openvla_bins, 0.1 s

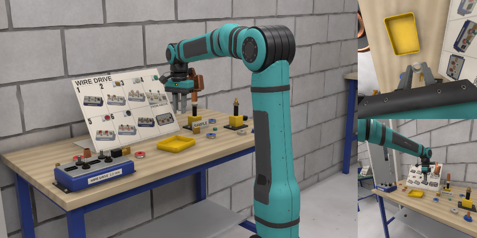R 4 -37 1651, 2 97 25, -83 -12 54, 25. Camera 517, -3 -97 -26

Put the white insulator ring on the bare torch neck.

144 121 137 128 128 128 40
